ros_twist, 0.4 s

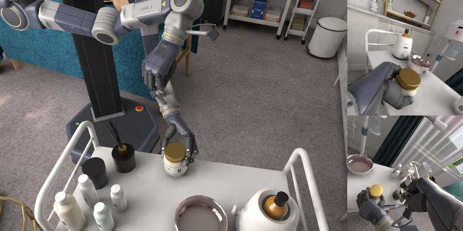R 523 127 840, 0 0 -100, 48 -88 1, 0, tips 14 66 110, 21 47 123, 4 44 122, -12 46 118, -28 53 109. L 614 127 649, 60 -54 -59, -73 -68 -12, 60, tips 14 -13 124, 22 -87 128, 3 -89 126, -12 -87 121, -27 -89 109. Camera 1054 -61 1287, -67 28 -69, 37 93 1

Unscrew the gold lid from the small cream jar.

right_twist: {linear: {x: 0.000, y: 0.000, z: 0.000}, angular: {x: 0.00, y: 0.00, z: 0.00}}
right_gripper: {position: 0.000}
right_thumb: {thumb_x: 0.000, thumb_y: 0.000, thumb_z: 0.000}
right_index: {index_x: 0.000, index_y: 0.000, index_z: 0.000}
right_middle: {middle_x: 0.000, middle_y: 0.000, middle_z: 0.000}
right_ring: {ring_x: 0.000, ring_y: -0.002, ring_z: 0.001}
right_little: {little_x: 0.000, little_y: 0.000, little_z: 0.000}
left_twist: {linear: {x: 0.002, y: -0.005, z: -0.028}, angular: {x: -0.11, y: -0.02, z: 0.02}}
left_gripper: {position: 0.045}
left_thumb: {thumb_x: 0.004, thumb_y: -0.002, thumb_z: 0.001}
left_index: {index_x: -0.003, index_y: 0.001, index_z: 0.000}
left_middle: {middle_x: 0.000, middle_y: 0.000, middle_z: 0.000}
left_ring: {ring_x: -0.003, ring_y: 0.002, ring_z: 0.002}
left_little: {little_x: 0.000, little_y: 0.000, little_z: 0.000}
